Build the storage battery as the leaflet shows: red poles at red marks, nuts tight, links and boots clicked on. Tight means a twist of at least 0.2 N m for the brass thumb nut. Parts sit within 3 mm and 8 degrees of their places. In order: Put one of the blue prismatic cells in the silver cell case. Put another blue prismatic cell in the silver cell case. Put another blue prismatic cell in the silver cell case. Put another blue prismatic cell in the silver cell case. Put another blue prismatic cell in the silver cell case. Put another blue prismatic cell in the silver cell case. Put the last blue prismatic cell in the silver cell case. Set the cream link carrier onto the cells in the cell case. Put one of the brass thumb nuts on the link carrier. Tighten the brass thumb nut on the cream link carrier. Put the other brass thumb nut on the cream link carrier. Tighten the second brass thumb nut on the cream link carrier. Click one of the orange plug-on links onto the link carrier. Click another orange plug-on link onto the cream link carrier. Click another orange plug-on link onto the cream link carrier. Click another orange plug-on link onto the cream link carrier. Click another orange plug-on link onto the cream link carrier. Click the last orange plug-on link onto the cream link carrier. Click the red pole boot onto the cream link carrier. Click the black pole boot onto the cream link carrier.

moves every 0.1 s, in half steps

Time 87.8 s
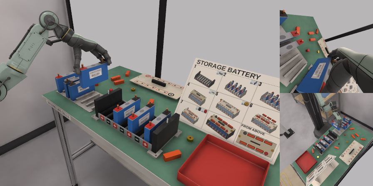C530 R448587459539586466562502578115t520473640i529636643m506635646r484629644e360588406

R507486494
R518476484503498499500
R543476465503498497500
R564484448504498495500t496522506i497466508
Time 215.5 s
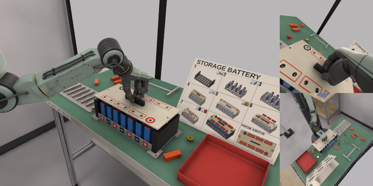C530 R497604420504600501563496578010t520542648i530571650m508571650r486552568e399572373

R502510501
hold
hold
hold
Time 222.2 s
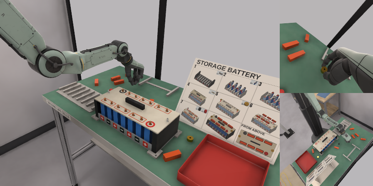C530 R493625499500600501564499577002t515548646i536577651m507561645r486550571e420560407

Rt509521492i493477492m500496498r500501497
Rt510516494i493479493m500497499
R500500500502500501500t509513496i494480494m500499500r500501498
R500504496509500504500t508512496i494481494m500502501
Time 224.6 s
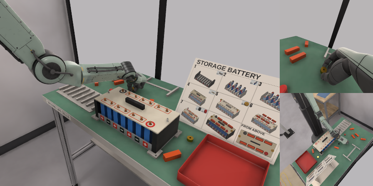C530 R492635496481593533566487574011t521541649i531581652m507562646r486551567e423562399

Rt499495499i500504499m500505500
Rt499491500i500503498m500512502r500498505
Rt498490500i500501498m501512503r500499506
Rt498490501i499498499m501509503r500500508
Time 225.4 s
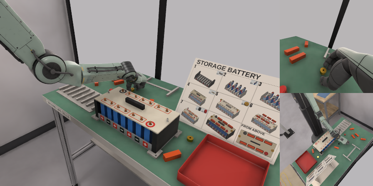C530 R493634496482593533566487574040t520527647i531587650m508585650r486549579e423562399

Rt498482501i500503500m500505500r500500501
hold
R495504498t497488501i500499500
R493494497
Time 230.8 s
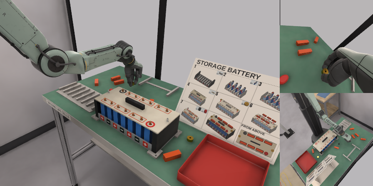C530 R491625499501600500542499591014t519539648i531572650m508572649r486551568e423559407

R500480500
R499458497500498500500
R492430483499490502500
R483410466499478502500
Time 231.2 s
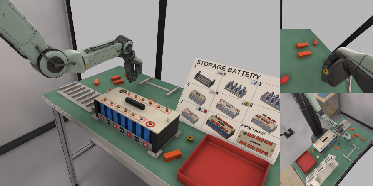C530 R490616498501600500539499592014t519539648i531572650m508572649r486551568e422560405

R471414438500460500500
R458432415499446502500
R451458401498438504500
R449480395497432503500
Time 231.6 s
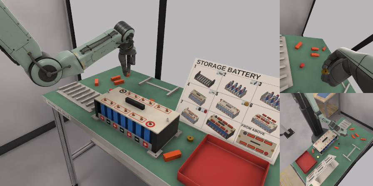C530 R481601480501600501502499600014t519539648i531572650m508572649r486551568e420564396

R447496394497430503500
R449504395498430504500
R450508398498434504500
R452512403497438503500
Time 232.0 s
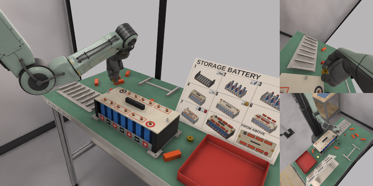C530 R469600457501600502452499588014t519539648i531572650m508572649r486551568e417567388

R466516430497454503500
R481518460497472503500
R490512482
R495506496497496503500
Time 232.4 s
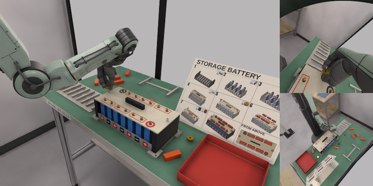C530 R464603447501600501433500574014t519539648i531572650m508572649r486551568e416568386

hold
R500500500
hold
R503500499
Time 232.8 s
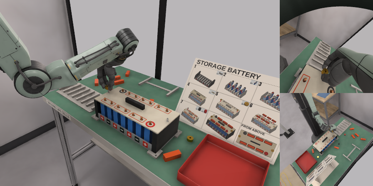C530 R464604446500600500432500574014t519539648i531572650m508572649r486551568e416567386

R503502499
hold
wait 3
R501500503
R501502503
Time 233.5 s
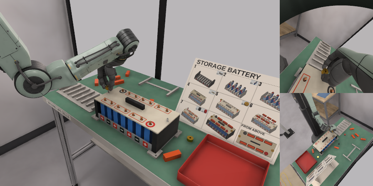C530 R464604447500600500432500574014t519539648i531572650m508572649r486551568e416567386

R500506500
R499508497
R500508500
R500506500
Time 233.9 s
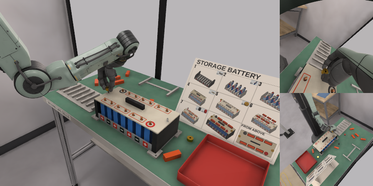C530 R464606446500600500432500574014t519539648i531572650m508572649r486551568e416567386

hold
hold
hold
R500504500
R498508499
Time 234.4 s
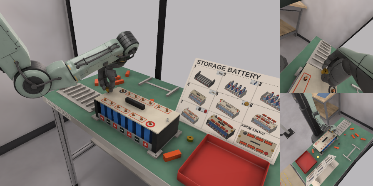C530 R464606446500600500432500574014t519539648i531572650m508572649r486551568e416567386

R498508499500506500500
R500506500500516500500
R500504500500544500500
R498500499501570498500
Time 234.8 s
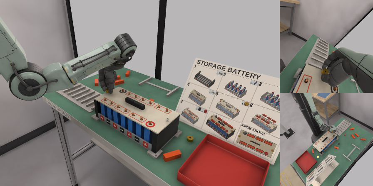C530 R464608447499600500440500580014t519538648i531572650m508572649r486551568e412569383

R498500499501582498500
R500500500500584500500
R500500500501580498500
R500500500501576498500t503518494i498491497m500492496r500501500
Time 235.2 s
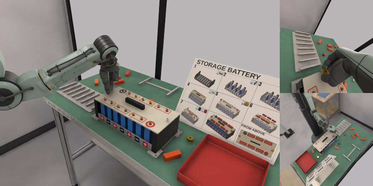C530 R464608447499600500498500600014t519538648i531572650m508572649r486551568e396572374

R500500500501552498500t501508498i499496499m500497499
R500500500501524498500t500499500i500501500m500501500r500499500
Rr500499500
R503502499i500501500m500501500
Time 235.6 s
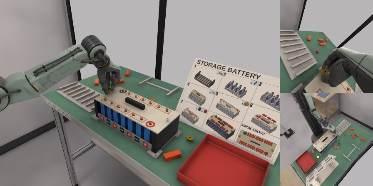C530 R465608447500600501530499595017t518537648i531573650m508573650r486551568e390573371

R523502493t501500500i500501500m500501500
R549500485t500498500i500502500m500502500
R543500487t500495500i499504499m500506500r500499502
R519500493t500496500r500499506
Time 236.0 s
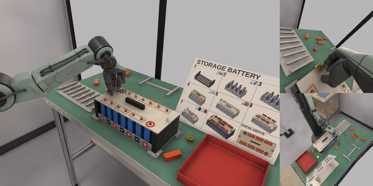C530 R472608444500600501530499595023t519534648i531577650m508576649r486550568e394572373

Rr500499506
Rr500499507
Rm500501500r500499506
hold
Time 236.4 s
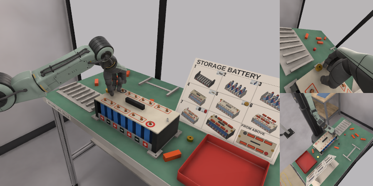C530 R472608444500600501530499595029t519532648i531580649m508580650r487548577e394572373

R498502508r500500502
R489502528r500500501
R475502539r500500501
R452500533
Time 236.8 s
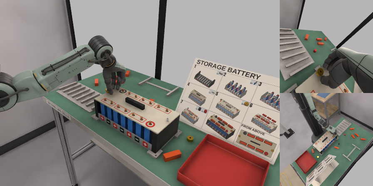C530 R470608449500600500530500595030t518531648i531580649m508580650r487548579e394572374

R437498517t502501500
R436500495t510507500
R457498478t510511499
R491500463t503504500i500500501
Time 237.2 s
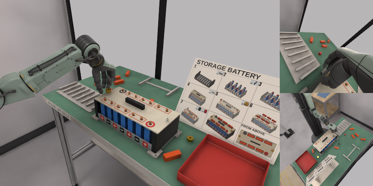C530 R458608449501600500530499595029t520532648i531580649m508580650r487548580e386573369

R524500458t499500500
R552502464
R567502478m499492499
R562502500i499498499m499488497
